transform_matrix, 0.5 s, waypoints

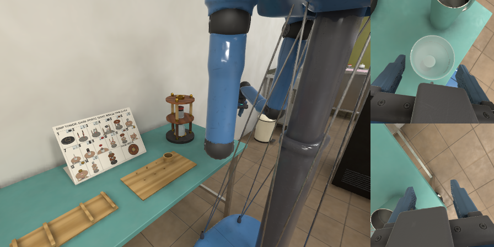R 447 -385 166, 25 -8 -97, -30 -95 0, 65. L 336 -79 117, 32 -47 -82, -83 -56 0, 94. Base. Camera -312 683 662, 71 -57 -41, -62 -78 1
right matrix: 0.921 -0.299 0.248 0.447 -0.288 -0.954 -0.082 -0.385 0.261 0.004 -0.965 0.166; gripper: 0.065
left matrix: 0.457 -0.830 0.319 0.336 -0.682 -0.557 -0.473 -0.079 0.570 -0.001 -0.821 0.117; gripper: 0.094
base: 0.000 0.000 0.000

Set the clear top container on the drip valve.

right matrix: 0.922 -0.299 0.248 0.447 -0.288 -0.954 -0.082 -0.386 0.261 0.004 -0.965 0.166
left matrix: 0.458 -0.830 0.318 0.351 -0.682 -0.558 -0.473 -0.101 0.570 -0.001 -0.822 0.079
